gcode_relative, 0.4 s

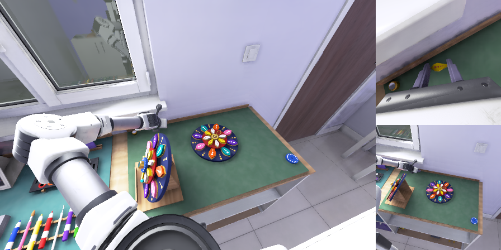R 886 -63 823, 63 -22 -74, -33 -94 0, 41. Base. Camera 247 -25 1437, 67 -22 -71, -31 -95 0

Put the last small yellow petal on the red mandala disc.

G91 G1 X-34.3 Y87.9 Z3.8 A0.2 B0.0 C-0.1 S35.7
